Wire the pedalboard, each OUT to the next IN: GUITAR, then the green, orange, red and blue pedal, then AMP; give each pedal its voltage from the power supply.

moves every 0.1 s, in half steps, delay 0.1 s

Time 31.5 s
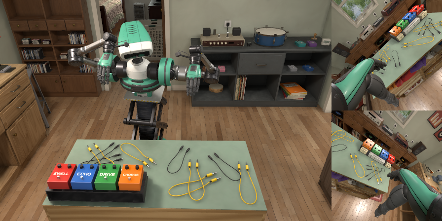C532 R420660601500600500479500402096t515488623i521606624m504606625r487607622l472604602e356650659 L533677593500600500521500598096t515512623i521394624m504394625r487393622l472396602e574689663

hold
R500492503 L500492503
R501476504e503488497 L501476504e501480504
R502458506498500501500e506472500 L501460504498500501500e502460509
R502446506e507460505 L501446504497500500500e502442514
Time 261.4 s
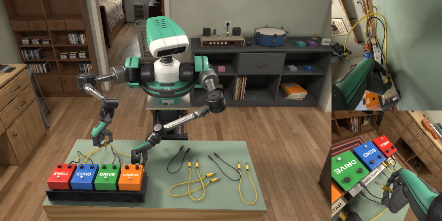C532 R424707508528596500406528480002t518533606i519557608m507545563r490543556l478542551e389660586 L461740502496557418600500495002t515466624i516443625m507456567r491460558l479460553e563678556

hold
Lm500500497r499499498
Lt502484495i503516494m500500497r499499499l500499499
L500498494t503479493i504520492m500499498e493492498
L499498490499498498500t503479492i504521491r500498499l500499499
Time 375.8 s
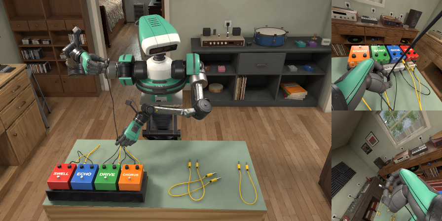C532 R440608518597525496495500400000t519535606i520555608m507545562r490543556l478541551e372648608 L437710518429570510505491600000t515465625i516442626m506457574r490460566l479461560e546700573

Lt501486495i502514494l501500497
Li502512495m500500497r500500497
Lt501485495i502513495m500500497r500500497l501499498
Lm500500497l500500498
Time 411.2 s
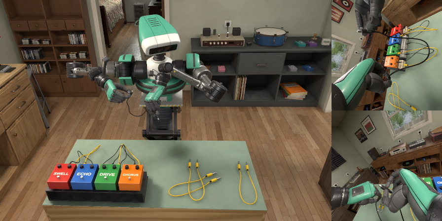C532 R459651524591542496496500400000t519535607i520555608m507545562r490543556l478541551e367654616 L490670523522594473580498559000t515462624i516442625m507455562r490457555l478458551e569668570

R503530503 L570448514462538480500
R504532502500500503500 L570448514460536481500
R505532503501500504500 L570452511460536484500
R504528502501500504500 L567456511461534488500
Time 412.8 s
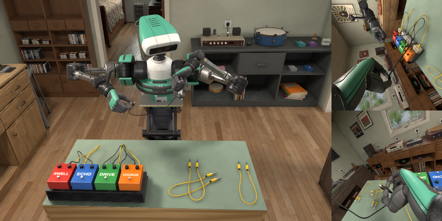C532 R459665525587549494492501400000t519535607i520555608m507545562r490543556l478541551e366657617 L515651525510557419599500512000t516462624i516442625m507455562r490457555l478458551e597671588

R444518495508528522500 L424552494500506500500
R435518495512532527500e496488520 L411560491500508500500
R428520493516534528500 L406564491500510500500
R427520494518536527500 L402566489500510500500
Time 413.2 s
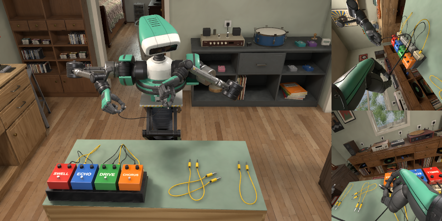C532 R445669523575564481471505404000t519535607i520555608m507545562r490543556l478541551e364655621 L498663523506558418600500507000t516462624i516442625m507455562r490457555l478458551e589675582

R427522494519536526500 L402566489498510501500
R428522493524536525500 L403568488498510501500
R431524490525536523500 L403568488500508500500
R433524489527534522500 L402568489500508500500
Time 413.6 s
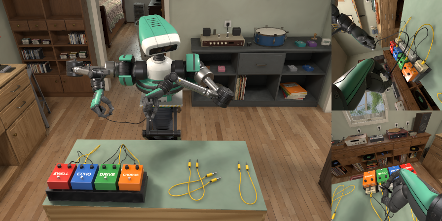C532 R429674521556579475446512417000t519535607i520555608m507545562r490543556l478541551e365654622 L477677521500558418600500500000t516462624i516442625m507455562r490457555l478458551e576682575

R431524490527534519500e515474477 L399568492498510501500
R428524490530536517500 L397570490498510501500
R428526490530536514500 L399570489498510501500
R429528487532536512500 L402568486500510500500
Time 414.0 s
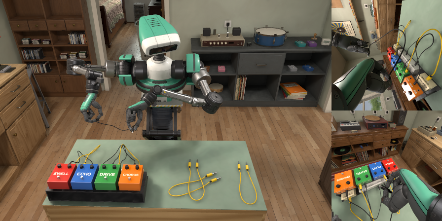C532 R411681519538591481422519440000t519535607i520555608m507545562r490543556l478541551e368648616 L452694518495557418600500493000t516462624i516442625m507455562r490457555l478458551e557690570

R427530486530536511500 L402568486500510500500
R426528487532534507500 L402568486498510501500
R427528488532534504500 L403572488498510501500
R439536487527530504500e527488461 L419584488498508501500
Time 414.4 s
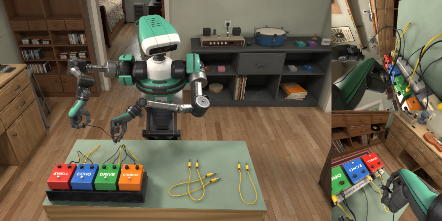C532 R397686517530595492410525464000t519535607i520555608m507545562r490543556l478541551e372647610 L434706515490557419599499487000t516462624i516442625m507455562r490457555l478458551e544693570

R452546483521522503500 L439596487500506503500
R472554482511512501500 L467604483e469520513
R490560482 L490608482500502500500e487504503
R500552484 L509590482e500500500
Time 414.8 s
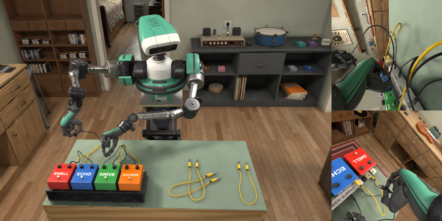C532 R388699513529596500406528480000t519535607i520555608m507545562r490543556l478541551e377648601 L422730512487558419599499484000t516462624i516442625m507455562r490457555l478458551e531697573

R501542486 L517566480e507506502
R502532490 L520536478e508504501
R502526493 L520516478e509498498
L513502484
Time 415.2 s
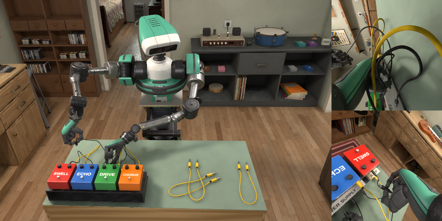C532 R388706511528596500406528480000t519535607i520555608m507545562r490543556l478541551e378650600 L425739508487558419599500483000t516462624i516442625m507455562r490457555l478458551e532698573

R500504500
hold
hold
hold
L499498496498494501500t501485494i503515494
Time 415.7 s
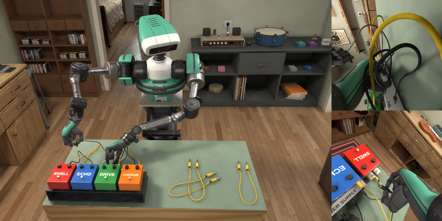C532 R388707510528596500406528480000t519535607i520555608m507545562r490543556l478541551e378650599 L426740507487558419599499483000t516462624i516442625m507455562r490457555l478458551e532697573

L498498491496490501500t501482493i503518493e491506505
L498498491496492501500e490498501
L499498490496494501500e492494499
L501498489t502482493
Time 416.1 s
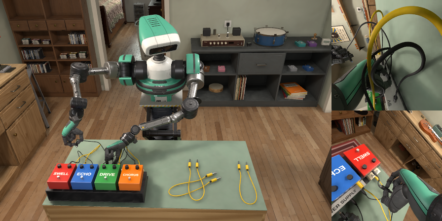C532 R388707510528596500406528480000t519535607i520555608m507545562r490543556l478541551e378650599 L426739505491556417599500489000t515462624i516442625m507455562r490457555l478458551e531698573

Rt500507496 L499500490
hold
L500498497
hold
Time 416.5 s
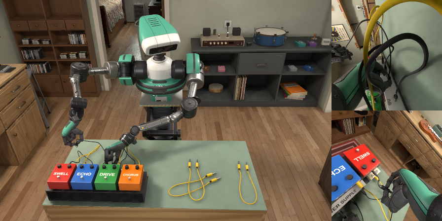C532 R388707510528596500406528480000t519535606i520555608m507545562r490543556l478541551e378650599 L426739503491555417599500490000t516462624i516442625m507455562r490457555l478458551e530697573

hold
L500500494497500500500t502481492i504520492
L501500492496502501500t502480491i504521491
L501498489497502503500
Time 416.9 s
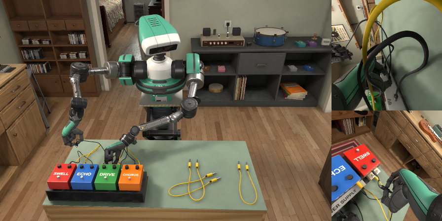C532 R388707511528596500406528480000t519535606i520555608m507545562r490543556l478541551e378650599 L426739503491554416599500489000t517462624i520442625m507455562r490457555l478458551e529697574

L501500489500500506500t501480492
L501500486500500513500
L504502483500500516500
L504502483500500516500
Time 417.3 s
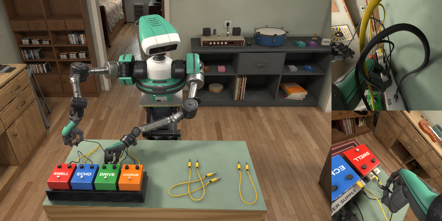C532 R388707511528596500406528480000t519535606i520555608m507545562r490543556l478541551e378650599 L425739502487553416599507488000t518461623i517443625m507455562r490457555l478458551e530699574

L504502483500500513500e504510505
L502508490501500507500i502514494e501504502
Lt501488495i502512495
Lt499507502i499498502m499502512r500502511l501503509
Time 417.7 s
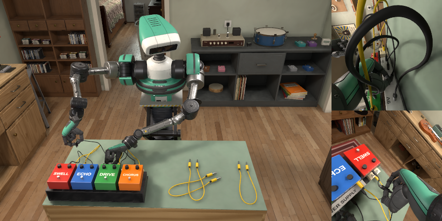C532 R388707511528596500406528480000t519535606i520555608m507545562r490543556l478541551e378650599 L426738500483552416598514488000t516456622i517447624m507455562r490457555l478458551e531701575

Lt500499500i500502499m499502511r500502510l501503508
Lt499503502i499496501m500500509r500501508l501501507
Lt500501501i500501500l500500502
Lt501502500i500501500
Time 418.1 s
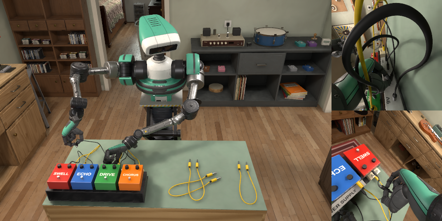C532 R388707510528596500406528480000t519535606i520555608m507545562r490543556l478541551e378650599 L426738500483552416598514488000t514460624i516444625m506456574r490460566l479461560e531701575

Lt501506500i500497500
Lt501511500i499491500
Lt501511501i499489500
Lt500508501
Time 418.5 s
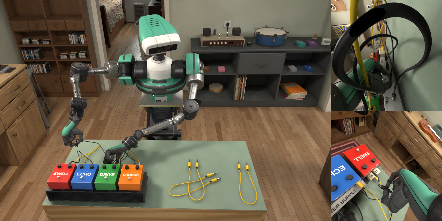C532 R388707510528596500406528480000t519535606i520555608m507545562r490543556l478541551e378650599 L426739500483552416598514489005t515467624i516439625m507456574r490460566l478461560e531701575

Lt500506500
Lt499504500
Lt499503500
L501500502t499496500i500504500
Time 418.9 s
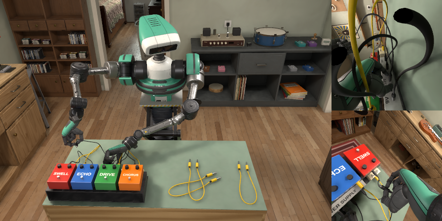C532 R388707510528596500406528480000t519535606i520555608m507545562r490543556l478541551e378650599 L426739500483552416598514489014t515474624i515433625m507456574r490460566l478461560e531701575

L500498503t500494500i501509500
L500498506t500495499i500504499e503496497
L499498508t501487497i501511497m500500497r500500497l501499498e505498496
L501500507t501491497i501507497m500500498r500500498l501500498
